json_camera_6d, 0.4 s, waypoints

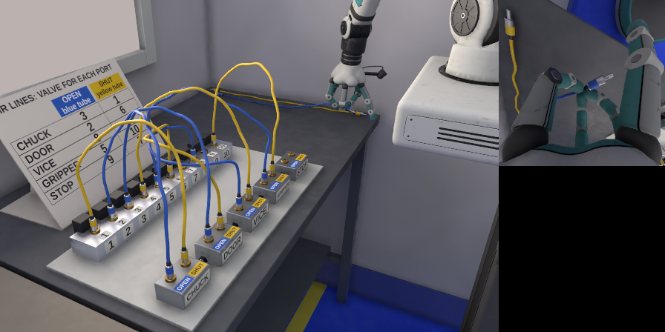R 296 -181 1398, -3 85 53, -84 27 -48, 3, tips 0 -9 134, 94 -31 143, 6 8 134, -6 8 134, -97 -31 141. Base. Camera 1442, -1 -88 -47
{"arm": {"position": [0.296, -0.181, 1.398], "rotation": [0.549, 0.453, -0.702, -0.835, 0.268, -0.480], "gripper": 0.003, "thumb": [0.000, -0.009, 0.134], "index": [0.094, -0.031, 0.143], "middle": [0.006, 0.008, 0.134], "ring": [-0.006, 0.008, 0.134], "little": [-0.097, -0.031, 0.141]}, "base": [0.000, 0.000, 0.000]}

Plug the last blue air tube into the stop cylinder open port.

{"arm": {"position": [0.251, -0.143, 1.332], "rotation": [0.188, 0.573, -0.798, -0.982, 0.097, -0.162], "gripper": 0.000, "thumb": [0.000, 0.003, 0.125], "index": [0.089, -0.029, 0.145], "middle": [-0.001, -0.001, 0.125], "ring": [0.001, -0.002, 0.125], "little": [-0.095, -0.031, 0.143]}, "base": [0.000, 0.000, 0.000]}
